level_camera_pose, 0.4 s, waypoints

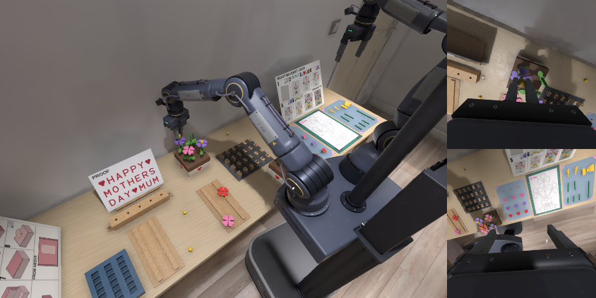R 539 402 936, 0 100 0, 89 0 45, 110. L -174 726 773, 0 100 0, 59 0 81, 15. Base. Camera 924, 3 73 69, 100 -4 0
R635601484500600500589500545110 L457681443500600500559500581015 B500500500

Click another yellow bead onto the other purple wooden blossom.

L457683443500600500559500581000
